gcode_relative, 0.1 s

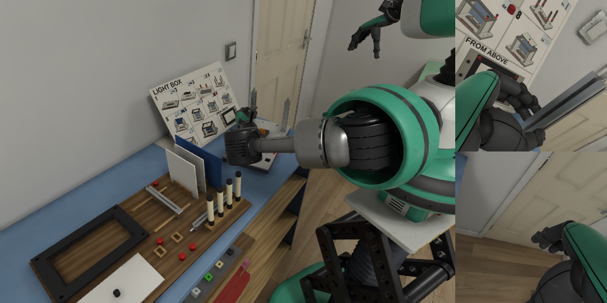R 446 -306 1252, 0 0 -100, 100 0 0, 96, tips 15 -12 123, 21 106 124, 4 106 125, -13 107 122, -28 104 102. L 670 38 976, 47 -87 -15, -88 -48 2, 14, tips 15 -32 124, 24 -61 125, 6 -61 124, -10 -43 56, -22 -42 51. Base. Camera -211 638 1554, 70 -38 -60, -48 -88 -1

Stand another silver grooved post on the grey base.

T2 G91 G1 X-0.4 Y0.0 Z-1.9 A0.0 B0.0 C0.0 S0.1
T2 M100 (thumb) 1.2 0.8 0.0
T2 M100 (middle) -0.2 -1.3 1.0
